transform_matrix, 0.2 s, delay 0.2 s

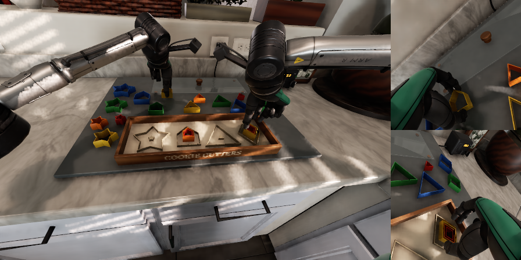R 447 -223 70, 1 0 -100, 51 -86 1, 43, tips 15 18 124, 24 76 125, 6 76 125, -10 40 66, -21 39 60. L 669 10 59, 1 0 -100, -100 6 -1, 37, tips 15 -21 124, 24 -72 125, 6 -73 125, -10 -43 56, -22 -42 51. Base. Head -11 31. Camera 164 10 317, 72 -17 -67, -18 -98 6
right matrix: 0.862 0.507 0.010 0.447 0.507 -0.862 0.000 -0.223 0.008 0.005 -1.000 0.070; gripper: 0.043; thumb: 0.015 0.018 0.124; index: 0.024 0.076 0.125; middle: 0.006 0.076 0.125; ring: -0.010 0.040 0.066; little: -0.021 0.039 0.060
left matrix: -0.060 -0.998 0.005 0.669 -0.998 0.060 0.001 0.010 -0.002 -0.005 -1.000 0.059; gripper: 0.037; thumb: 0.015 -0.021 0.124; index: 0.024 -0.072 0.125; middle: 0.006 -0.073 0.125; ring: -0.010 -0.043 0.056; little: -0.022 -0.042 0.051
base: 0.000 0.000 0.000
head: -0.185 0.550

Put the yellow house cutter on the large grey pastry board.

right matrix: 0.852 0.523 0.011 0.448 0.523 -0.852 -0.003 -0.226 0.008 0.009 -1.000 0.048; thumb: 0.015 0.017 0.124; index: 0.024 0.075 0.125; little: -0.021 0.039 0.059
left matrix: -0.060 -0.998 0.005 0.669 -0.998 0.060 0.001 0.010 -0.002 -0.005 -1.000 0.038; gripper: 0.022; thumb: 0.016 -0.034 0.121; index: 0.023 -0.064 0.123; middle: 0.006 -0.065 0.123; little: -0.021 -0.041 0.052
head: -0.184 0.549
